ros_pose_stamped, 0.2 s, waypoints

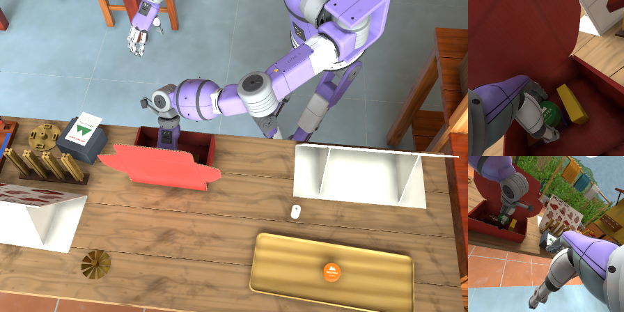R 430 -294 1007, 9 3 -100, 94 33 9, 96, tips 15 -12 123, 21 104 125, 4 106 125, -12 106 121. L 588 20 846, -13 2 -99, -72 -69 8, 71, tips 15 -3 124, 22 -89 125, 3 -90 126, -13 -88 122. Base. Camera 855 716 2142, -29 -39 -88, -78 62 -2
right_pose: {position: {x: 0.4303, y: -0.2943, z: 1.0067}, orientation: {x: 0.579, y: 0.814, z: 0.037, w: 0.028}}
right_gripper: {position: 0.0960}
right_thumb: {thumb_x: 0.0148, thumb_y: -0.0121, thumb_z: 0.1230}
right_index: {index_x: 0.0210, index_y: 0.1040, index_z: 0.1248}
right_middle: {middle_x: 0.0040, middle_y: 0.1064, middle_z: 0.1254}
right_ring: {ring_x: -0.0124, ring_y: 0.1064, ring_z: 0.1213}
left_pose: {position: {x: 0.5876, y: 0.0198, z: 0.8463}, orientation: {x: 0.916, y: -0.395, z: -0.061, w: 0.017}}
left_gripper: {position: 0.0711}
left_thumb: {thumb_x: 0.0149, thumb_y: -0.0034, thumb_z: 0.1244}
left_index: {index_x: 0.0215, index_y: -0.0894, index_z: 0.1254}
left_middle: {middle_x: 0.0035, middle_y: -0.0896, middle_z: 0.1256}
left_ring: {ring_x: -0.0128, ring_y: -0.0881, ring_z: 0.1219}
base: {forward: 0.0000, left: 0.0000, turn_left: 0.000}

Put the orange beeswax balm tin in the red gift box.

right_pose: {position: {x: 0.4303, y: -0.2942, z: 1.0066}, orientation: {x: 0.579, y: 0.814, z: 0.037, w: 0.028}}
right_thumb: {thumb_x: 0.0149, thumb_y: -0.0122, thumb_z: 0.1231}
right_index: {index_x: 0.0211, index_y: 0.1059, index_z: 0.1248}
right_middle: {middle_x: 0.0041, middle_y: 0.1066, middle_z: 0.1254}
right_ring: {ring_x: -0.0124, ring_y: 0.1066, ring_z: 0.1212}
left_gripper: {position: 0.0752}
left_thumb: {thumb_x: 0.0150, thumb_y: -0.0022, thumb_z: 0.1243}
left_index: {index_x: 0.0215, index_y: -0.0917, index_z: 0.1253}
left_middle: {middle_x: 0.0035, middle_y: -0.0920, middle_z: 0.1255}
left_ring: {ring_x: -0.0128, ring_y: -0.0918, ring_z: 0.1217}
base: {forward: 0.0000, left: 0.0001, turn_left: 0.000}
